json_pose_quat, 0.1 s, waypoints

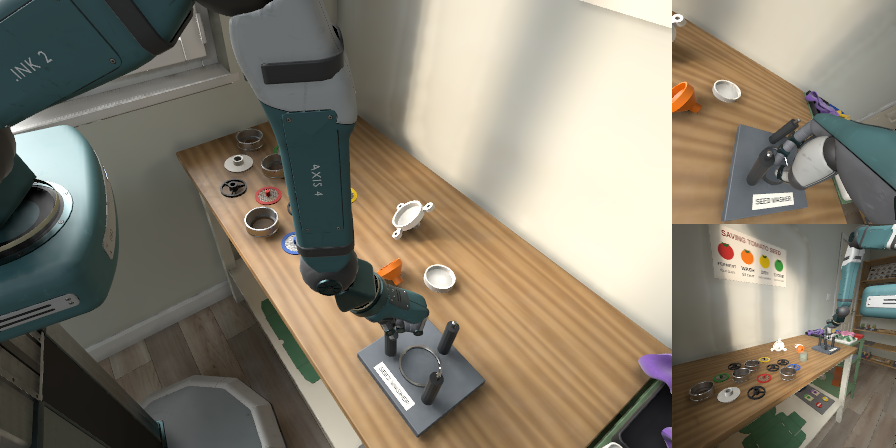R 499 -181 105, 0 0 -100, 91 -41 0, 0, tips 9 43 122, 22 52 122, 7 45 70. Camera 259 -436 718, 30 62 -72, 90 -43 0
{"arm": {"position": [0.499, -0.181, 0.105], "rotation": [0.000, 0.840, 0.543, 0.000], "gripper": 0.000, "thumb": [0.009, 0.043, 0.122], "index": [0.022, 0.052, 0.122], "middle": [0.007, 0.045, 0.070]}}

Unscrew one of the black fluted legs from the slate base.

{"arm": {"rotation": [-0.001, 0.839, 0.544, -0.003], "thumb": [0.008, 0.045, 0.123], "index": [0.024, 0.050, 0.123], "middle": [0.006, 0.045, 0.069]}}
